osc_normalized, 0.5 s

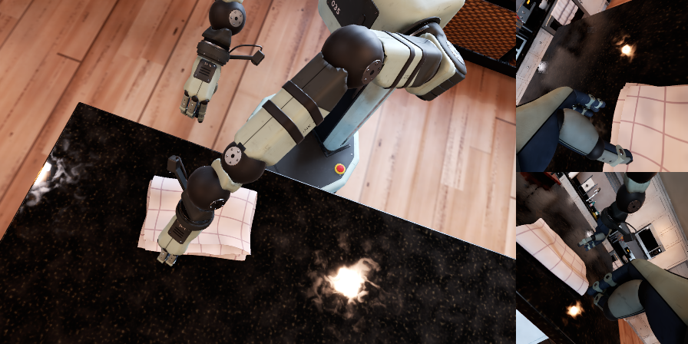R 526 74 1032, 33 21 -92, 65 65 38, 0, tips 12 41 98, 21 42 106, 3 38 104, -11 42 102. L 657 278 985, -13 -8 -99, -90 -42 15, 72, tips 13 4 104, 18 -80 107, 3 -83 105, -11 -84 102. Camera 664 410 1765, -25 -22 -94, -89 44 13

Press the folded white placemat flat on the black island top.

[0.000, -0.003, 0.000, 0.000, 0.000, 0.000, 0.99, 0.000, 0.000, 0.000, 0.000, 0.000, 0.000, 0.005, -0.006, -0.003, 0.000, 0.000, 0.000, 0.211, -0.123, -0.092, -0.006, 0.011, 0.415, -0.81, 0.000, 0.000, 0.000, 0.000, 0.000, 0.000, 0.000, 0.000, 0.000, 0.000, 0.000, 0.000]
